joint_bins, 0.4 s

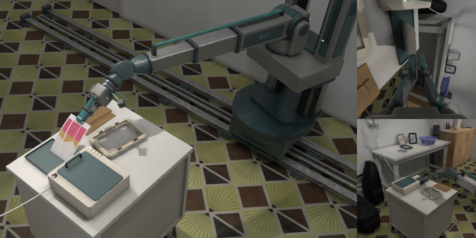R joints 2 90 184 170 38 -31 -132, 1059 44 109, 86 29 -42, 39 13 91, 1. Torso joints 268. Base. Camera 1433 1148 1128, -43 -61 -66, -84 54 5

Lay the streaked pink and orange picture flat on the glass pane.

128 130 96 96 134 138 125 0 128 128 128 128
